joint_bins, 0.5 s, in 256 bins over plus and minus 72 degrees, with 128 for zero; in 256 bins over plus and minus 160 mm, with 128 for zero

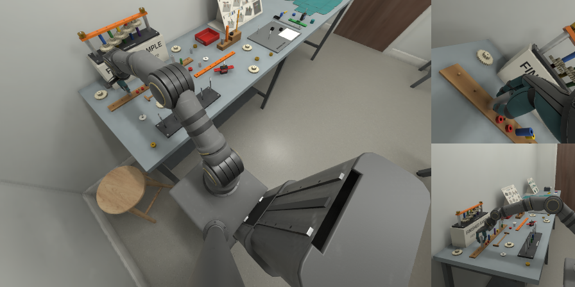R joints 7 40 12 69 -12 34 7, 665 17 46, 0 0 -100, 100 1 0, 11, tips 13 29 104, 20 54 105, 6 53 105. Torso joints 420. Base. Camera -17 114 552, 31 -32 -90, -72 -69 0

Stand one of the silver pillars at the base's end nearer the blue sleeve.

140 111 133 140 135 133 117 0 127 126 129 128 128 128 128 128 128 128 128 128 128
